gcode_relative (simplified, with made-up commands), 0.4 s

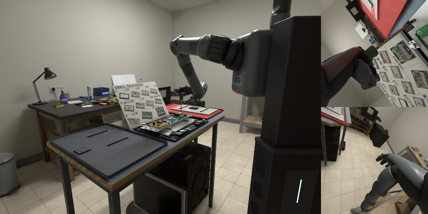R 468 -515 182, 0 0 -100, 98 21 0, 96, tips 17 -26 116, 31 121 114, 6 122 115, -20 122 111. L 584 387 179, -12 98 -13, -99 -10 11, 0, tips 23 -35 94, 25 -44 67, 6 -40 67, -13 -39 60. Base. Camera -683 453 370, 98 2 -22, 1 -100 -1

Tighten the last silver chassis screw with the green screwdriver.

T2 G91 G1 X19.6 Y-0.7 Z0.9 A-0.1 B-0.2 C-16.1 S0.0
